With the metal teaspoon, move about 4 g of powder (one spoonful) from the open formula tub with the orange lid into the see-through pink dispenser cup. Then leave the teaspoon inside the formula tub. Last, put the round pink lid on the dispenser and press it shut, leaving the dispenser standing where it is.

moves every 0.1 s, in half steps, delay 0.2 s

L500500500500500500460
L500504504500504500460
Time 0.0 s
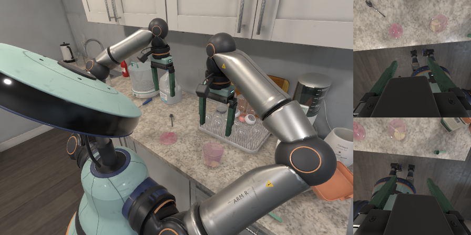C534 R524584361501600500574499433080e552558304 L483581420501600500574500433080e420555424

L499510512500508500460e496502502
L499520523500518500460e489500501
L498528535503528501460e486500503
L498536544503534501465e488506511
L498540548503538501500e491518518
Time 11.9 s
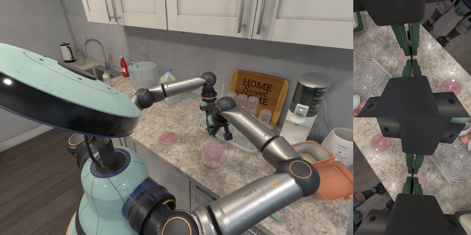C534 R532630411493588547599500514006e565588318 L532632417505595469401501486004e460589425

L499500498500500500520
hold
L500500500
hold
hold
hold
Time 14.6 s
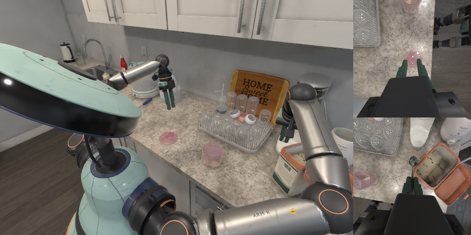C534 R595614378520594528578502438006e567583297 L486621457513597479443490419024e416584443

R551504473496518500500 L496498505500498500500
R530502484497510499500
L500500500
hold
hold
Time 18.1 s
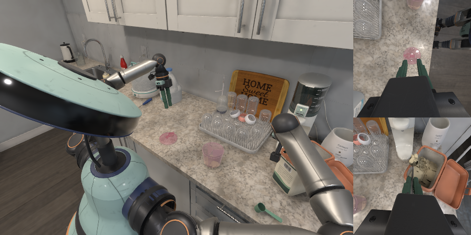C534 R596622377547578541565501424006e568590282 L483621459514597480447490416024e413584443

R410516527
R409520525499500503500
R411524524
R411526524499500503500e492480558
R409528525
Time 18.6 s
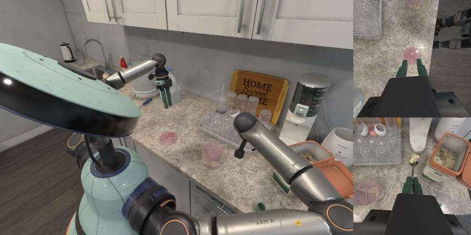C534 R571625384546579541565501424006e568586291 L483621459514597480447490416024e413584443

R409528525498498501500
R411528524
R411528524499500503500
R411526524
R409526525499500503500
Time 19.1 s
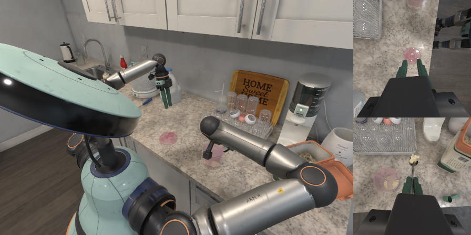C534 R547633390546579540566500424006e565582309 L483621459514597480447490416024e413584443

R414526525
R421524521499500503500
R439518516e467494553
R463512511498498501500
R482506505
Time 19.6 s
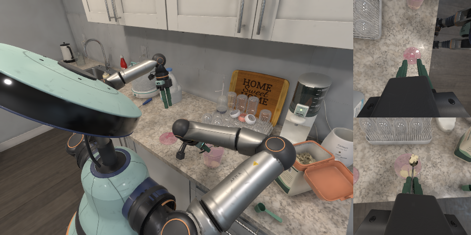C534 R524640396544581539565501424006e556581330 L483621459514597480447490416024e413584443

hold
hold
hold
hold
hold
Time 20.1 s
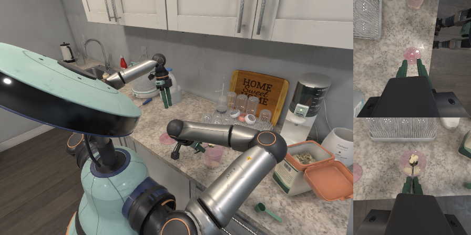C534 R521641397544581539566501425006e553580335 L483621459514597480447490416024e413584443

R501498502500502504500
R501498502498502510500
R503496505497500515500
R504494507494502523500
R505492509494502528500
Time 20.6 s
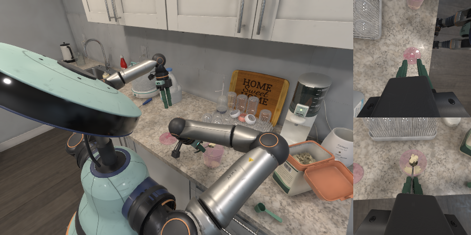C534 R521641398540583538565503424006e554581334 L483621459514597480447490416024e413584443

R506492511493502529500
R507492510491502530500
R509492509490502528500
R512492510488500529500
R515492508488500529500
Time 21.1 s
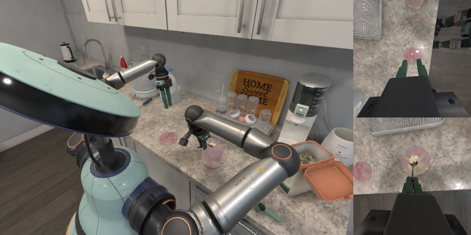C534 R522639400517594531561514422006e559585329 L483621459514597480447490416024e413584443

R517492507487500527500
R518490509487500527500
R515492508487500527500
R515490508487500527500
R515490508484500526500
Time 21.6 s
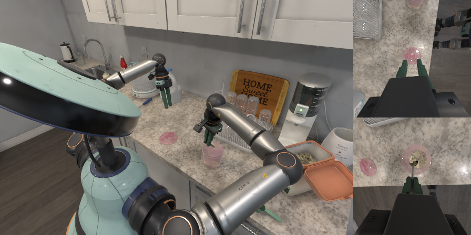C534 R526636402491598519557520420006e561590327 L483621459514597480447490416024e413584443

R516490510485500528500
R515490508487500527500
R517490507487500527500
R515488508486500525500
R513490507487500523500
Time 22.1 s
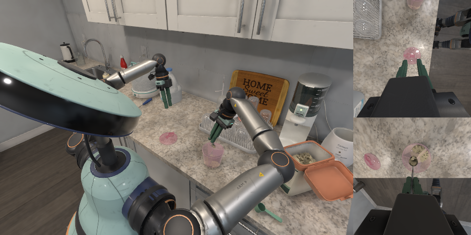C534 R531633404466594506551524417006e560594331 L483621459514597480447490416024e413584443

R510492506490500516500
R506496503494500510500
R503498501
hold
R497496499503500496500
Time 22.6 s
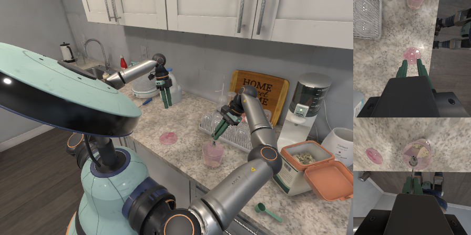C534 R533631406451587497547524415006e556596338 L483621459514597480447490416024e413584443

R494490497506502490500
R487478493509502479500
R484470490515500472500
R489468488516498469500
R505468484514498470500
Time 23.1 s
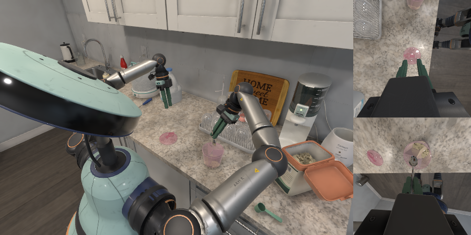C534 R531628405461592503549523416006e557594335 L483621459514597480447490416024e413584443

R543474478511498474500
R579480470508498480500
R601482465504498482500e517484450
R609482463503498480500
R610482465505498479500
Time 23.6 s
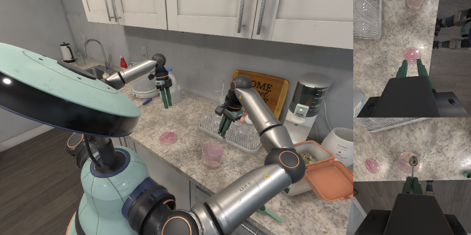C534 R542621399484598513556520420006e561587326 L483621459514597480447490416024e413584443

R608484464505498479500
R609484463503498480500
R608484466503498480500
R610484465505498479500
R610488465505498479500
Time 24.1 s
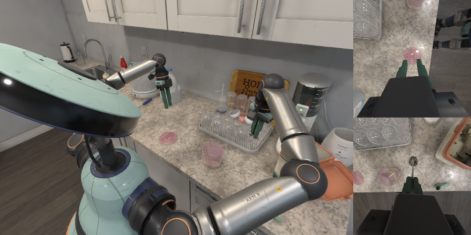C534 R572616389502599517561512421006e565585314 L483621459514597480447490416024e413584443

R610496465505498479500
R608502464503498480500
R606506465504498482500
R596508468504498482500
R575508474503498485500
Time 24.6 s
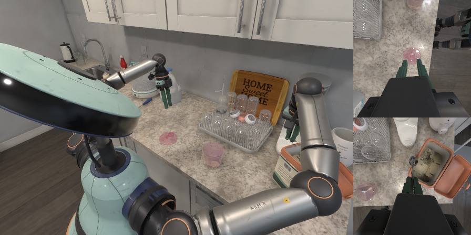C534 R601615380518596521564505423006e567586306 L483621459514597480447490416024e413584443

R544504486503498492500
R522502495
hold
R500500500499500498500
hold
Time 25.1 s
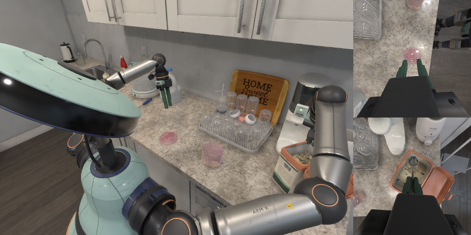C534 R616616375526594524565501424006e568587303 L483621459514597480447490416024e413584443

hold
R498508501502500499500
R498518501
R500536500502500499500
R500550500504500498500
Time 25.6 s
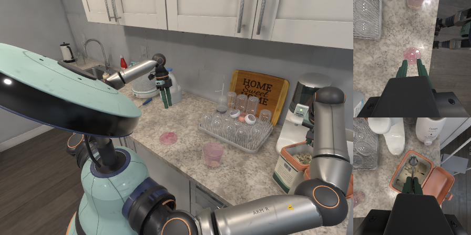C534 R616617375527593524565501424006e568588302 L483621459514597480447490416024e413584443

R501558502504500495500
R501556502504500495500e505518475
R498552501504500495500e503520471
R497544499504500495500e503520476
R499540498504500495500
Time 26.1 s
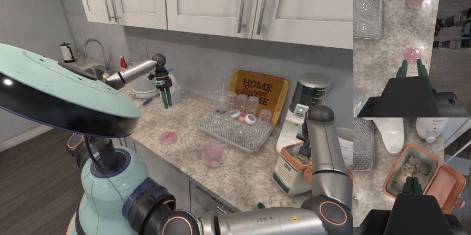C534 R616631376530591527565501424006e570594297 L483621459514597480447490416024e413584443

R499536498504500495500
R497526499503500496500
R499514498501500497515
R500506500502500499507
hold
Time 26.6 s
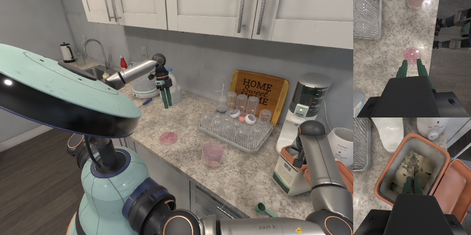C534 R615640375534589530565501424007e570598291 L483621459514597480447490416024e413584443

hold
hold
hold
hold
hold
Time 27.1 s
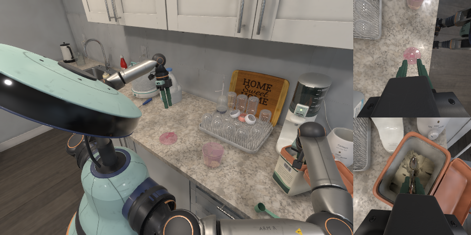C534 R615640375534589531565501424013e570599291 L483621459514597480447490416024e413584443

hold
hold
hold
hold
hold
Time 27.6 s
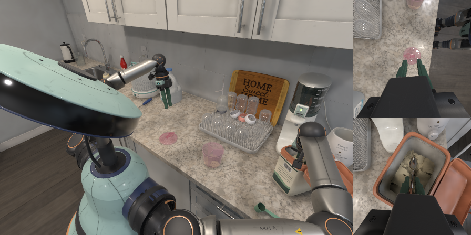C534 R615640375534589531565501424013e570599291 L483621459514597480447490416024e413584443

R500498500 L500500500500498500524
R500486500 L500504500501494502500
R500466500 L500508500501488502500
R500438500 L500514500500478504500
R495416494 L499520503501470506500
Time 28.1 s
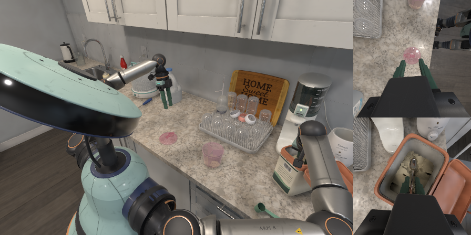C534 R615638375534589531565501424013e570598291 L483621459514597480450490414039e413584443

R482420471 L499524503501464506500
R470438443 L498526501501462506500
R462456427 L500526500501462506500e488498499
R458466425 L501524502501462506500
R465478442 L499524503501462506500
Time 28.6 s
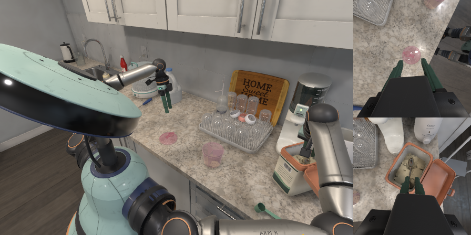C534 R611620367534589531565501424013e569593287 L483627460514598485479488403048e411586443

R479488464 L498526501501462506500
R489496483 L499526503502462508500
R497500495 L501524502502462508500
L498524501501462506500
L498526501501462506500
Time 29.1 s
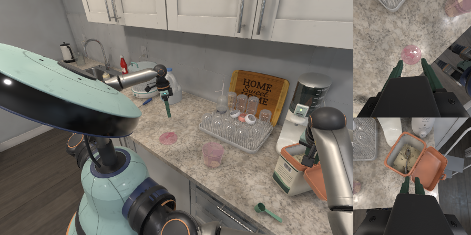C534 R604615356534589531565501424013e567593275 L483634460512599491516489402048e409586443

L498526501501462506500
L500524500501462506500e502496499
L498524501501462506500e504492498
L498522501503464505500e504498500
L498524501503464505500e505504502
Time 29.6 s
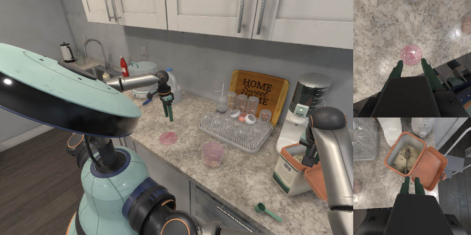C534 R604615356534589530565501424013e567593275 L483641460508600495550492414048e409586444

L498526501501462506500e507502501
L498524501501462506500
L498524501501462506500
L498528501501464506500
L498532501501466506500
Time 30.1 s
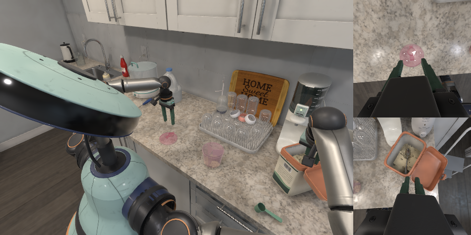C534 R604616356534589530565501424013e567593275 L482647461504600499577497437048e411586444

L498548501500476504500
L500562500501486502500
L500556500
L500540500
L499522498500500500500
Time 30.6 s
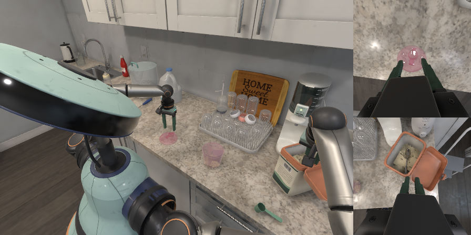C534 R604616356534589530565501424013e567593275 L482660461500600500590500456048e413590445

L500508500
Le502496499
L500500500
hold
hold
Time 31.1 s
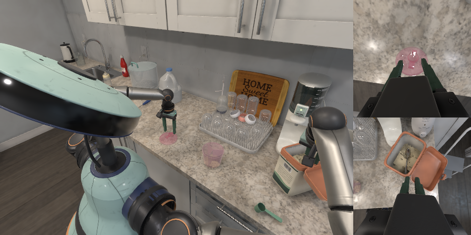C534 R604616356534589530565501424013e567593275 L482664461500600500590500456048e414592445

L500500500500504500500
L501502502500510500500
L504506503500516500500
L505508502500524500500
L505508502500528500500
L504510503499530498500
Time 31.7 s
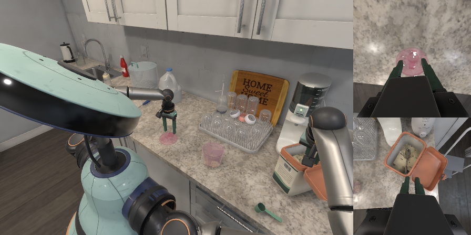C534 R604616356534589530565501424013e567593275 L482665461500600500587500450048e414593445

L502516504499522498500
L501522502500512500500
L500520500e504502500
L500514500
L500508500
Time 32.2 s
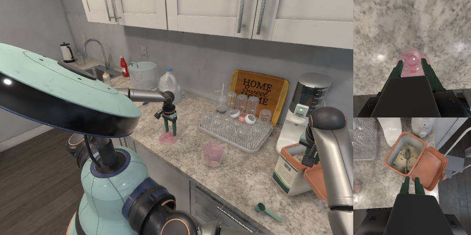C534 R604615356534589530565501424013e567593275 L483668462500600500574500433048e415595446

hold
L500500500
L500498500500500500460
L500498500500500500460
L500500500500500500460
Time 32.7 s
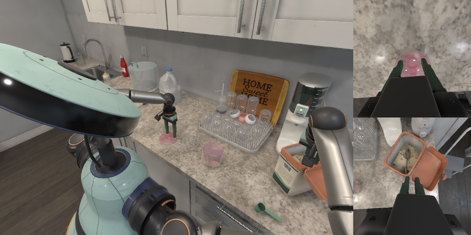C534 R604616356534589530565501424013e567593275 L483671462500600500574500433048e415595446

L500500500500500500461
hold
hold
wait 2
L502480499
L505458497
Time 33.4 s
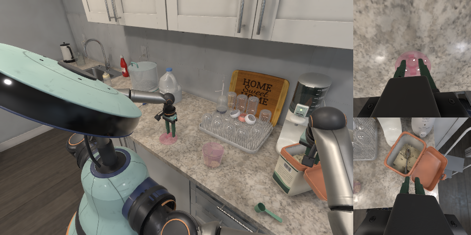C534 R604616356534589530565501424013e567593275 L483670462500600500574500433032e415595446

L524442481
L543440462
L560442451e552466486
L568446444500500500500
L569446441
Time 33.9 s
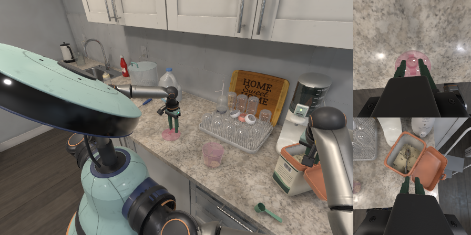C534 R604616356534589530565501424013e567593275 L490658456500600500574500433032e418591445

L569446441
L570450440
L572456440e567476465
L573468437e570480461
L573484437e571490458
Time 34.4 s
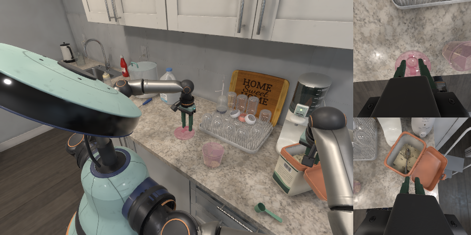C534 R604616356534589530565501424013e567593275 L509644440500600500574500433032e435584439

L577498435
L580506433
L577510435501500497500
L569510441
L552506457
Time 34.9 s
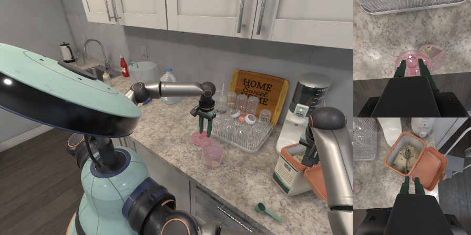C534 R604616356534589530565501424013e567593275 L529641422499600499574500433032e456582426

L532504474
L515502490
hold
L500500500
hold
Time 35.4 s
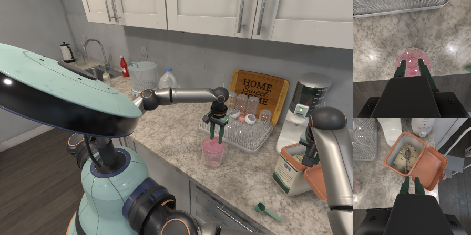C534 R604616356534589530565501424013e567593275 L539643414500600500574499433032e467586416

hold
L502504504497500504500
L505510504493500508500
L507516505490500512500
L507520505489500513500
L502520504
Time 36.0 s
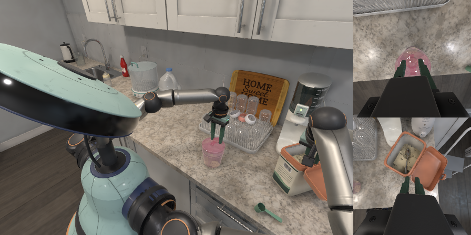C534 R604616356534589530565501424013e567593275 L540644414496600496574500433032e470588414

L500518500
L495510498
L495504494
L497502495504500495500
L496504497509500491500e474474532
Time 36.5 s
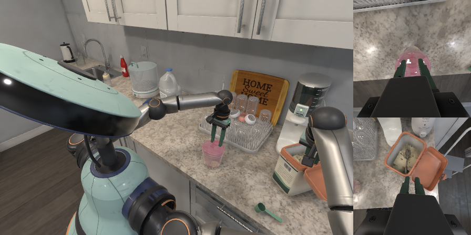C534 R604616356534589530565501424013e567593275 L540649414492599492574501433032e474594409

L496504497511500490500
L496506497509500491500
L499510498506500495500
L500514500
L500516500
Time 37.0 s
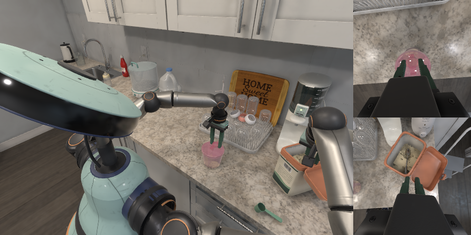C534 R604616356534589531565501424013e567593275 L539650413499600500574500432032e468589416

L498520501
L498522501
L497522499
hold
hold
hold
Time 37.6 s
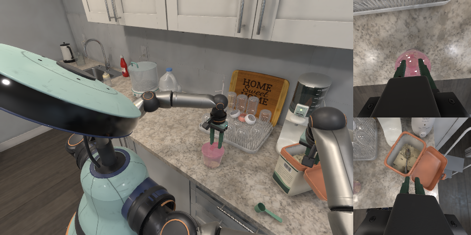C534 R604615355534589531565501424013e567593275 L539651414501600500574500433032e468589417

L497514499501500502516
L497506499501500502519
hold
L502502499
hold
L500498500
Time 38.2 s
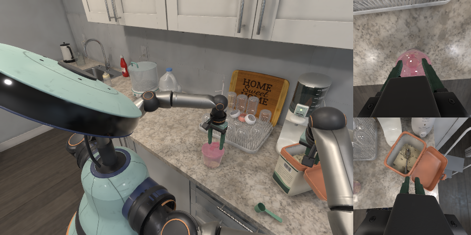C534 R604616356534589530565501424013e567593275 L539651414500600501574500433051e467589417

L500482500
L500460500
L489436497
L476422492e480454504
L465414489e468446508
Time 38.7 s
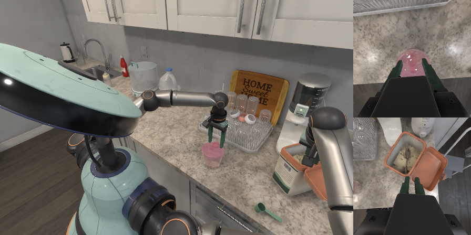C534 R604616356534589530565501424013e567593275 L539647414500600501574501433051e467587417

L459420487498500501500e466450509
L468442490
L478464493
L491484496
hold
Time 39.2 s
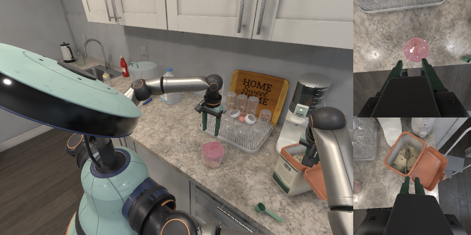C534 R604615356534589531565501424013e567593275 L531627411500600501574500433051e460575418

hold
hold
hold
hold
hold
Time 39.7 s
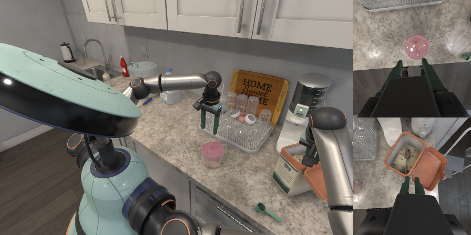C534 R604616356534589530565501424013e567593275 L529625410500600500574500433051e459574419

hold
hold
hold
hold
hold
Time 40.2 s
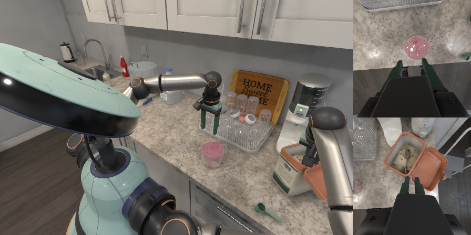C534 R604616356534589530565501424013e567593275 L529625410500600500574500433051e459574419

done
